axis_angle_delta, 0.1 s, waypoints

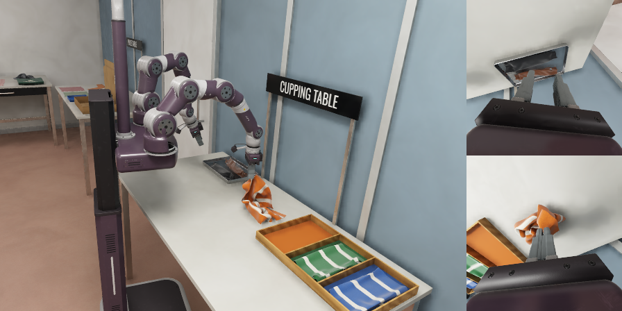R 505 -92 189, 0 0 -100, 18 98 0, 2. L 382 365 219, 43 25 -87, 9 94 32, 39. Base. Camera -159 -1498 885, 35 87 -36, 93 -35 6

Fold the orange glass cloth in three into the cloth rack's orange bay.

right position: -0.2 -0.8 2.1; rotation: 0.00 0.01 1.00 5.0; gripper: 0.0
left position: 1.1 -2.2 0.1; rotation: -0.07 -0.95 -0.30 4.7
